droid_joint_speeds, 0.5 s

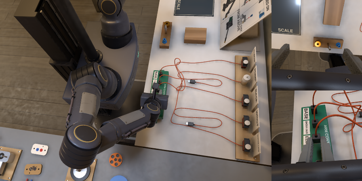R joints 61 42 43 132 -5 26 -108, 303 -135 74, 0 74 -68, 100 -2 -2, 15. L joints 3 3 -1 104 -21 73 3, 379 304 282, 0 0 -100, 0 -100 0, 110. Torso joints 530. Base. Camera 421 -554 1009, -21 40 -89, 97 17 -15

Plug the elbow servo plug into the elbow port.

[-0.01, 0.04, -0.02, -0.01, -0.02, -0.02, -0.02, 1.00, 0.00, 0.00, 0.00, 0.00, 0.00, 0.00, 0.00, 0.00, 0.000, 0.000, 0.000, 0.000]
